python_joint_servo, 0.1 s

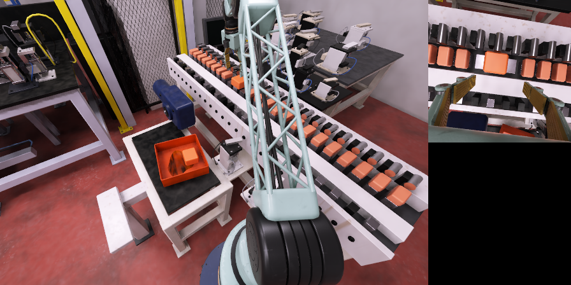R joints 32 59 53 -9 64 -117, 901 -596 1010, -2 -16 -99, -100 2 2, 139. Torso joints 155. Base. Camera 44 165 1582, 54 -38 -75, -57 -82 0
arm.servo_j([0.552, 1.028, 0.931, -0.166, 1.121, -2.037])
arm.gripper.move(0.139)
torso.move(0.155)
base.move(0.000, 0.000, 0.000)

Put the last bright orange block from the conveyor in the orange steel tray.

arm.servo_j([0.575, 1.102, 0.792, -0.169, 1.160, -2.066])
